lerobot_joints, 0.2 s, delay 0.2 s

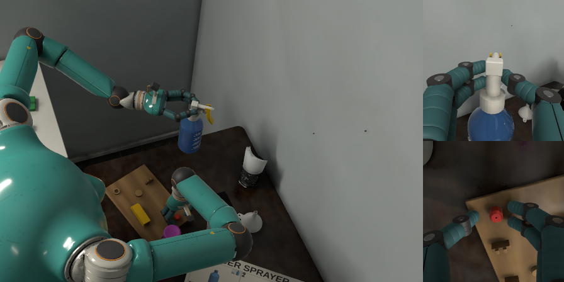R joints 87 39 -92 100 72 -67 -86, 414 -64 710, 0 0 -100, -98 18 0, 36, tips 0 -27 146, 12 26 147, -12 26 147. L joints 72 73 -77 117 108 30 58, 562 94 1009, 69 -72 8, -73 -69 0, 13, tips 0 16 145, 12 -15 146, -12 -14 146. Torso joints 444. Base. Camera -138 -643 2300, 42 39 -82, 78 -62 11
{"right_j1.pos": 87.3, "right_j2.pos": 39.2, "right_j3.pos": -92.5, "right_j4.pos": 100.0, "right_j5.pos": 72.1, "right_j6.pos": -67.3, "right_j7.pos": -85.6, "right_grip.pos": 29, "right_thumb_x.pos": 0.0, "right_thumb_y.pos": -27.4, "right_thumb_z.pos": 145.6, "right_index_x.pos": 11.5, "right_index_y.pos": 26.1, "right_index_z.pos": 146.9, "right_middle_x.pos": -11.5, "right_middle_y.pos": 26.1, "right_middle_z.pos": 146.6, "left_j1.pos": 72.0, "left_j2.pos": 73.3, "left_j3.pos": -76.9, "left_j4.pos": 116.6, "left_j5.pos": 107.8, "left_j6.pos": 29.8, "left_j7.pos": 57.7, "left_grip.pos": 10, "left_thumb_x.pos": 0.0, "left_thumb_y.pos": 15.6, "left_thumb_z.pos": 145.0, "left_index_x.pos": 11.5, "left_index_y.pos": -14.6, "left_index_z.pos": 146.2, "left_middle_x.pos": -11.5, "left_middle_y.pos": -13.9, "left_middle_z.pos": 145.9, "t1.pos": 443.7, "forward.pos": 0.0, "left.pos": 0.0, "turn_left.pos": 0.0}

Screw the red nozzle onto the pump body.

{"right_j1.pos": 87.3, "right_j2.pos": 39.3, "right_j3.pos": -92.5, "right_j4.pos": 100.1, "right_j5.pos": 72.0, "right_j6.pos": -67.3, "right_j7.pos": -85.5, "right_grip.pos": 18, "right_thumb_x.pos": 0.0, "right_thumb_y.pos": -20.1, "right_thumb_z.pos": 145.6, "right_index_x.pos": 11.5, "right_index_y.pos": 17.9, "right_index_z.pos": 146.9, "right_middle_x.pos": -11.5, "right_middle_y.pos": 19.3, "right_middle_z.pos": 146.6, "left_j1.pos": 72.0, "left_j2.pos": 73.3, "left_j3.pos": -76.9, "left_j4.pos": 116.7, "left_j5.pos": 107.9, "left_j6.pos": 29.8, "left_j7.pos": 57.6, "left_grip.pos": 0, "left_thumb_x.pos": 0.0, "left_thumb_y.pos": -11.8, "left_thumb_z.pos": 130.8, "left_index_x.pos": 11.5, "left_index_y.pos": 11.9, "left_index_z.pos": 132.6, "left_middle_x.pos": -11.5, "left_middle_y.pos": 8.7, "left_middle_z.pos": 134.9, "t1.pos": 443.8, "forward.pos": 0.0, "left.pos": -0.2, "turn_left.pos": 0.0}
